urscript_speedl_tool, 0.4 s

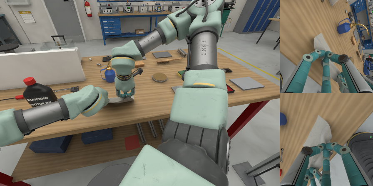R -73 405 459, -7 95 31, 19 31 -93, 0, tips 0 -9 147, 8 2 146, -6 3 145. L -189 401 433, -15 64 75, -13 -77 63, 0, tips 0 4 147, 9 -6 148, -5 -4 149. Camera 533, 0 65 76, 100 0 0

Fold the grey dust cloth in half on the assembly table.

speedl(in_tool([-0.080, 0.001, -0.148, 0.00, 0.00, 0.00]), a=5) # right
rq_move(187) # right
set_thumb([0.000, 0.000, 0.000]) # right
set_index([0.000, 0.000, 0.000]) # right
set_middle([0.000, 0.000, 0.000]) # right
speedl(in_tool([0.082, 0.078, -0.128, 0.00, -0.02, 0.01]), a=5) # left
rq_move(171) # left
set_thumb([0.000, 0.000, 0.000]) # left
set_index([0.000, 0.000, 0.000]) # left
set_middle([0.000, 0.000, 0.000]) # left
